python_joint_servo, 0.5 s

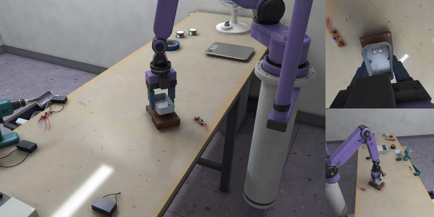R joints 47 -77 52 116 2 12 -110, 372 66 63, -1 0 -100, 67 74 0, 61. Camera -83 890 634, 41 -74 -53, -88 -47 -2
arm.servo_j([0.827, -1.352, 0.913, 2.027, 0.031, 0.207, -1.911])
arm.gripper.move(0.061)

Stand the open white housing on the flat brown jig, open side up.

arm.servo_j([0.827, -1.350, 0.932, 2.019, 0.037, 0.195, -1.919])
arm.gripper.move(0.047)
